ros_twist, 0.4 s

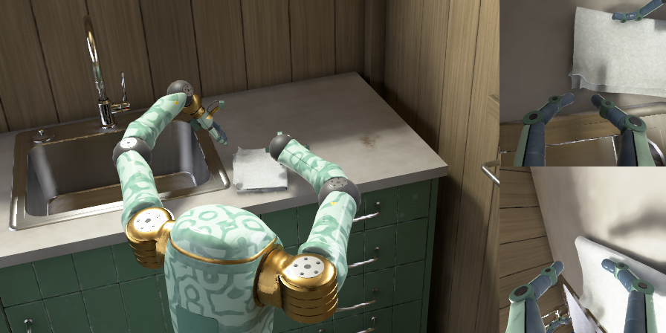R 591 184 947, 73 47 -50, -42 -27 -87, 36, tips 0 -24 97, 0 23 97. L 544 323 967, 32 -47 -82, -82 -57 0, 15, tips 0 13 96, 0 -13 97. Camera -764 -604 1856, 71 47 -52, 51 -86 -7

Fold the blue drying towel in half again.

right_twist: {linear: {x: 0.000, y: 0.000, z: 0.000}, angular: {x: 0.00, y: 0.00, z: 0.00}}
right_gripper: {position: 0.036}
right_thumb: {thumb_x: 0.000, thumb_y: 0.000, thumb_z: 0.000}
right_index: {index_x: 0.000, index_y: 0.000, index_z: 0.000}
left_twist: {linear: {x: 0.023, y: -0.021, z: -0.060}, angular: {x: 0.00, y: 0.00, z: 0.00}}
left_gripper: {position: 0.015}
left_thumb: {thumb_x: 0.000, thumb_y: 0.000, thumb_z: 0.000}
left_index: {index_x: 0.000, index_y: 0.000, index_z: 0.000}
